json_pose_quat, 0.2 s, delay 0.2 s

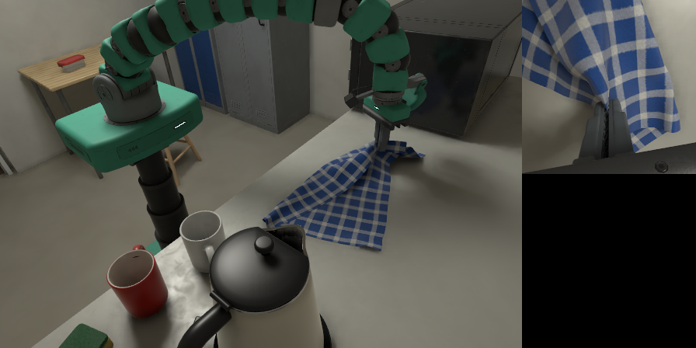R 681 297 963, 1 -1 -100, -89 46 -1, 3. Camera 974 -391 1438, -58 54 -61, 73 68 -10
{"arm": {"position": [0.681, 0.297, 0.963], "rotation": [0.001, -0.519, 0.855, -0.006], "gripper": 0.003}}

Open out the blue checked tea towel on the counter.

{"arm": {"position": [0.721, 0.291, 0.958], "rotation": [0.057, -0.481, 0.875, 0.017], "gripper": 0.001}}
